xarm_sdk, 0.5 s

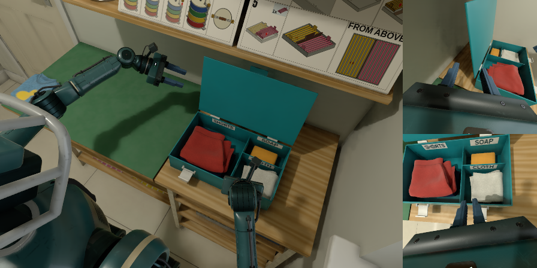R 438 -309 905, 58 13 -81, 22 -97 0, 13. L 689 42 990, 35 -86 -39, -94 -30 -17, 49. Base. Camera 55 -352 1679, 52 25 -82, 45 -90 1
right.set_servo_cartesian([438.3, -309.2, 904.7, 179.9, -36.2, 12.9])
right.set_gripper_position(103)
left.set_servo_cartesian([689.5, 42.0, 989.8, -156.2, -65.1, -93.9])
left.set_gripper_position(381)
base.move(0.0, 0.0, 0.0)

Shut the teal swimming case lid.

right.set_servo_cartesian([398.0, -274.0, 903.5, 180.1, -47.5, 21.3])
right.set_gripper_position(2)
left.set_servo_cartesian([704.6, 12.5, 1038.3, -197.5, -80.2, -48.3])
base.move(0.2, 0.0, 0.0)
